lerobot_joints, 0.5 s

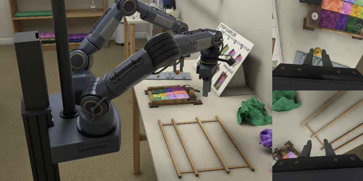R joints 27 38 52 84 -48 83 -106, 510 -214 1016, 0 0 -100, -66 -75 0, 37. L joints -21 47 -31 74 2 63 83, 571 209 940, 0 0 -100, -100 9 0, 25. Torso joints 507. Base. Camera -131 -1337 1629, 26 86 -43, 95 -30 -1
{"right_j1.pos": 26.6, "right_j2.pos": 37.9, "right_j3.pos": 52.4, "right_j4.pos": 84.3, "right_j5.pos": -48.3, "right_j6.pos": 83.0, "right_j7.pos": -105.9, "right_grip.pos": 34, "left_j1.pos": -20.9, "left_j2.pos": 46.7, "left_j3.pos": -30.8, "left_j4.pos": 74.1, "left_j5.pos": 2.0, "left_j6.pos": 62.9, "left_j7.pos": 82.7, "left_grip.pos": 23, "t1.pos": 507.5, "forward.pos": 0.0, "left.pos": 0.0, "turn_left.pos": 0.0}

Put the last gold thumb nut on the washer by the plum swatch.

{"right_j1.pos": 26.7, "right_j2.pos": 37.9, "right_j3.pos": 52.4, "right_j4.pos": 84.3, "right_j5.pos": -48.3, "right_j6.pos": 82.9, "right_j7.pos": -105.9, "right_grip.pos": 34, "left_j1.pos": -32.6, "left_j2.pos": 54.4, "left_j3.pos": -41.2, "left_j4.pos": 71.3, "left_j5.pos": 13.6, "left_j6.pos": 64.8, "left_j7.pos": 133.8, "left_grip.pos": 17, "t1.pos": 507.5, "forward.pos": 0.0, "left.pos": 0.0, "turn_left.pos": 0.0}
